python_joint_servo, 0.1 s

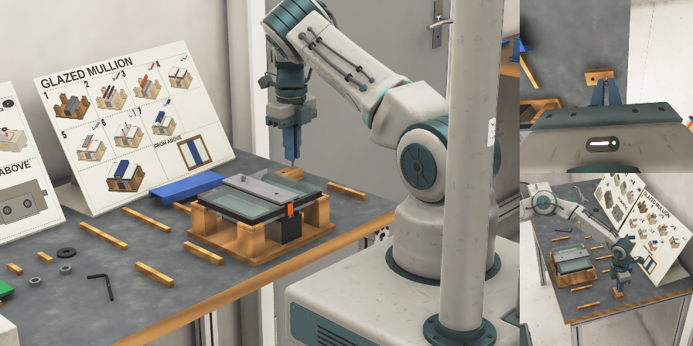R joints 6 67 -42 62 42 65 -47, 662 -281 909, 0 0 -100, 2 -100 0, 8. Torso joints 580. Base. Camera -609 947 1558, 70 -62 -36, -67 -74 -3
arm.servo_j([0.103, 1.166, -0.725, 1.078, 0.734, 1.142, -0.824])
arm.gripper.move(0.008)
torso.move(0.580)
base.move(0.000, 0.000, 0.000)

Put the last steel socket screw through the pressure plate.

arm.servo_j([0.101, 1.134, -0.732, 1.075, 0.717, 1.172, -0.816])
arm.gripper.move(0.000)
